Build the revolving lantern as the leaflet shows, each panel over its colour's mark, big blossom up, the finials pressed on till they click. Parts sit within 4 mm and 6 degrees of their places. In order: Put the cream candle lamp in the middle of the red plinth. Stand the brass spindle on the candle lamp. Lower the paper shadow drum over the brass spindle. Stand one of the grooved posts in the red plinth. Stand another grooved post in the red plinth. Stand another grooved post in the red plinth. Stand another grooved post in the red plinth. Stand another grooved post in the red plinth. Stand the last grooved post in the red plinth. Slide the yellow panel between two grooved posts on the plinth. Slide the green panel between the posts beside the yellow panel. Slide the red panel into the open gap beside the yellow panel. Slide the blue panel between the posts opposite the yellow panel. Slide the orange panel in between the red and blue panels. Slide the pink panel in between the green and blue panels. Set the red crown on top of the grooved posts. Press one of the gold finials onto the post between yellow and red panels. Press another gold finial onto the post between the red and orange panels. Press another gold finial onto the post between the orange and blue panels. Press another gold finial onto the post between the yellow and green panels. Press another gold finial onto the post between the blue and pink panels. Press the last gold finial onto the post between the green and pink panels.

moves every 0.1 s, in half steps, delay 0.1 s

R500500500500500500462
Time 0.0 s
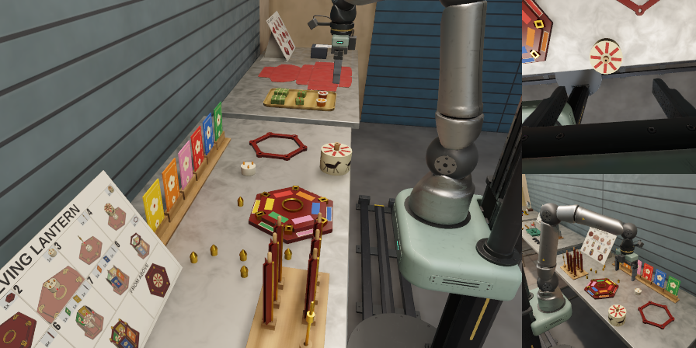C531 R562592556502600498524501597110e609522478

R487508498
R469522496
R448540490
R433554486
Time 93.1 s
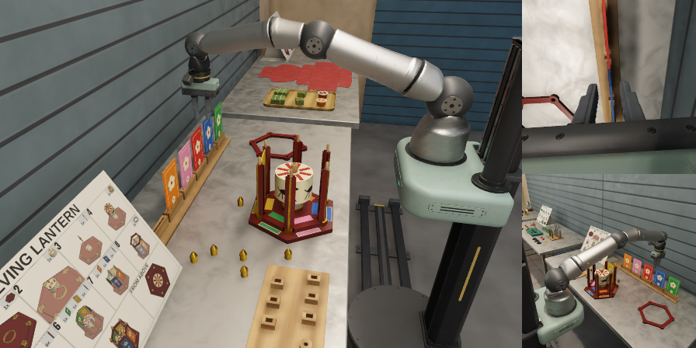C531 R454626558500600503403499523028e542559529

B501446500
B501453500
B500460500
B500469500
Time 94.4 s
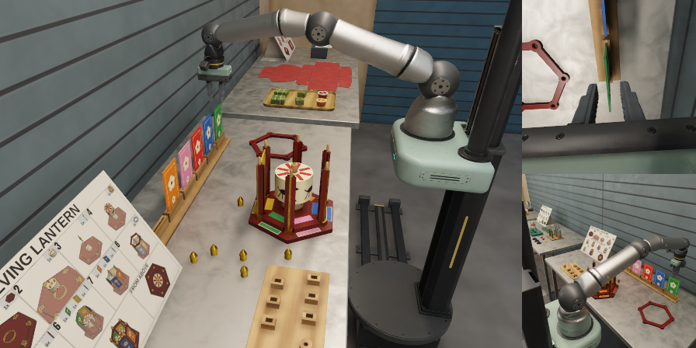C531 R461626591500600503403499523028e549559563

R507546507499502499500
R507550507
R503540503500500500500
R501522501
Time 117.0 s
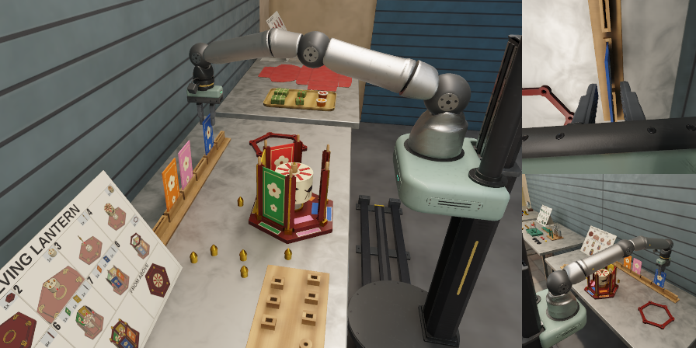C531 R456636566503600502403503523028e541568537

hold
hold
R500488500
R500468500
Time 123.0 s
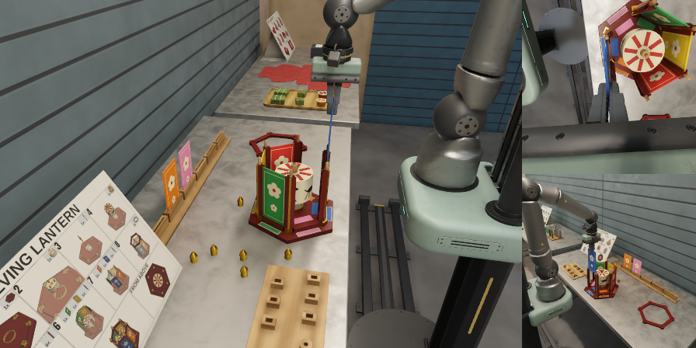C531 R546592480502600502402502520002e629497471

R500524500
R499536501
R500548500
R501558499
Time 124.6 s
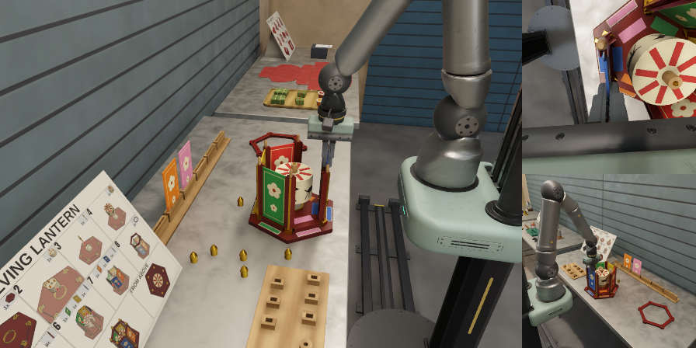C531 R546629480502600503402502520002e601499473

R503522503
hold
hold
R500506500
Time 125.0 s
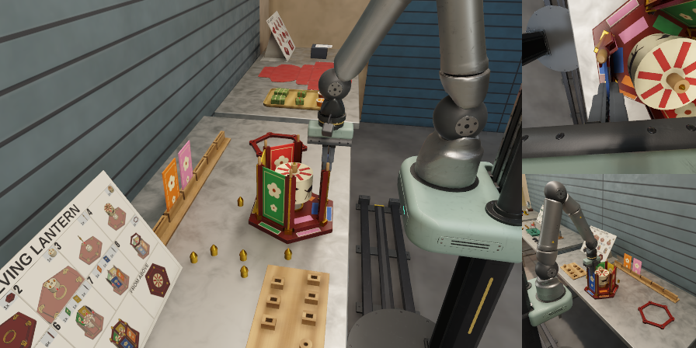C531 R546632480502600502402501521002e597500474

hold
R501506499500500500520
hold
R500504500
hold
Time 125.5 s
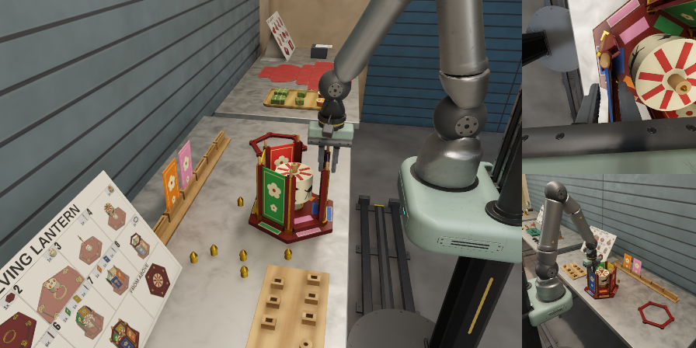C531 R546633480502600502402502521022e597500474

R499494501
R499476501
R496456504
R481448503
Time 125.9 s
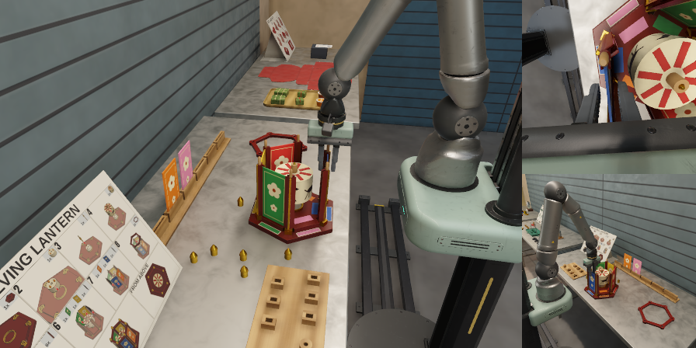C531 R546630480502600502402501521022e599499474

R459452502500500500506
R426462499
R401470501
R390476500
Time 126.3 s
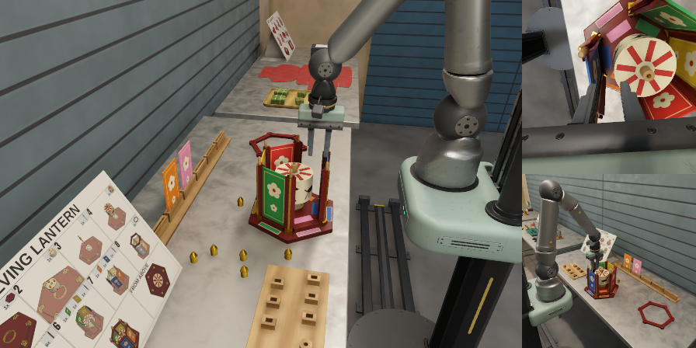C531 R537620481502600502402501520028e601499473

R390476500500502500500
R390480500
R385488502
R384496500
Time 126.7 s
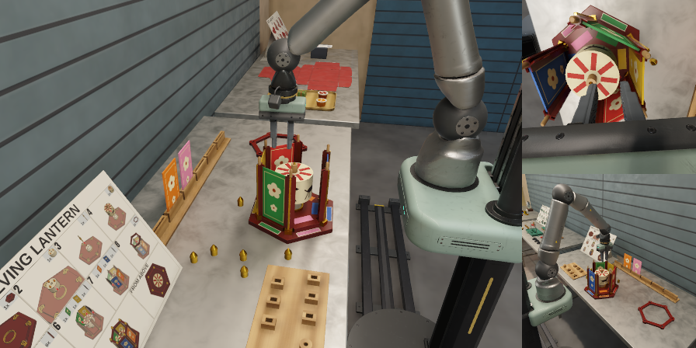C531 R513615481502600502402502521028e586504475

R383500499500502503500
R380506501
R379512504
R381518506501502501500
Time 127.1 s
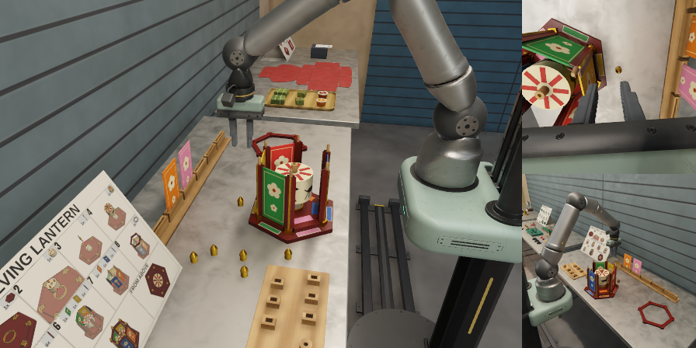C531 R487614481502600502402501522028e567514476

R384522503
R385528502
R387534500
R399534502
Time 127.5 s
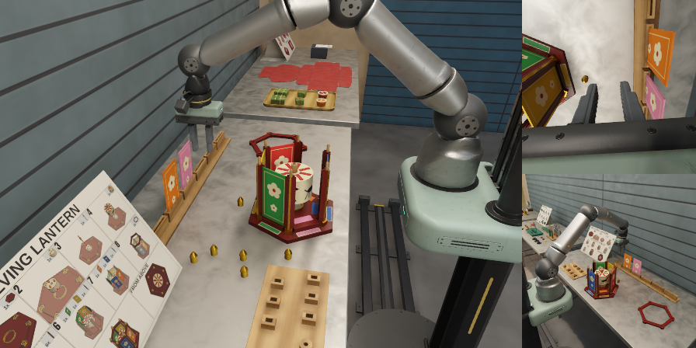C531 R461619482502600503403501523028e547533477

R415530505
R435520505500502503500
R455514501
R477506499
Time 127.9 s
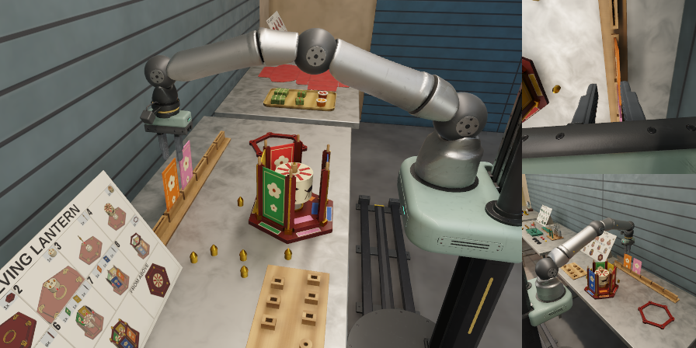C531 R442625483502600502403501524028e533557477

R492502500
hold
hold
hold
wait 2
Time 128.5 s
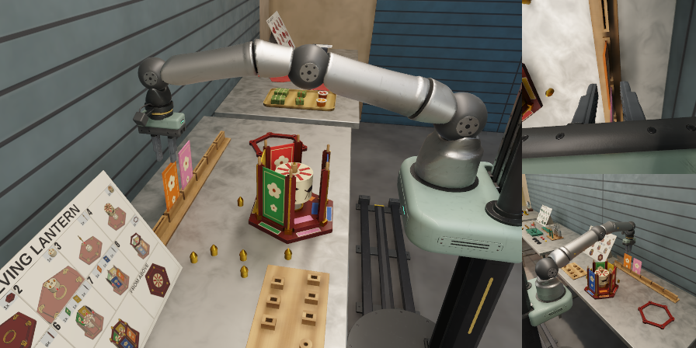C531 R439626483501600502403500524028e531564477

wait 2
R503524503
R504546504
R503550503
R503538500
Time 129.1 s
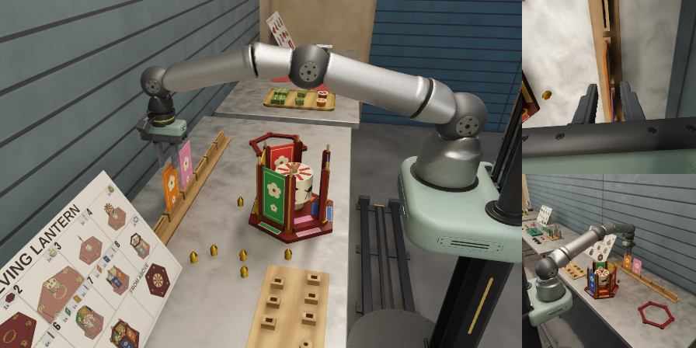C531 R440632483501600502403501524028e531564478

R501522499
R500506500
hold
R500500500499500501472
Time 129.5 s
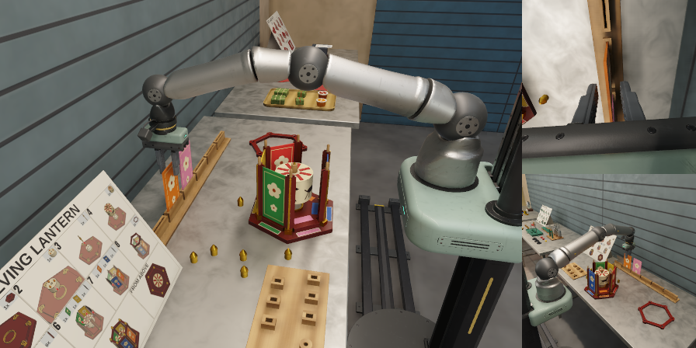C531 R440636483501600502403500524028e530565478

R500500500
hold
hold
R501496499
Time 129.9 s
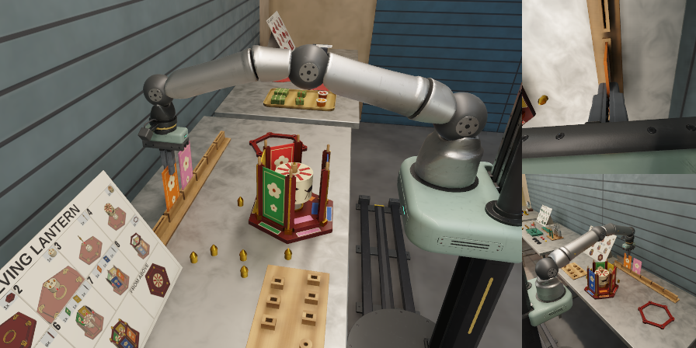C531 R440636483500600502403500524002e531564478

R500476500
R501454501
R501446499
R502454496
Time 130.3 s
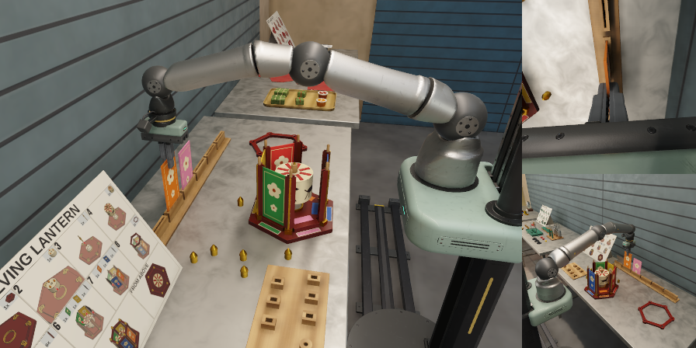C531 R440630484500600502403500524002e531562478

R500474497
hold
R500500500
hold
R503496500500498500500
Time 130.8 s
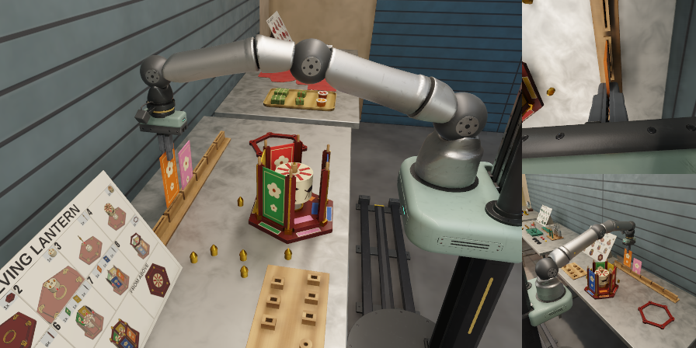C531 R440625483501600502403500524002e532561478

R515484502500494500500
R534466507500490500500
R557444513500484500500e548400499
R576430518500478500500e565384503
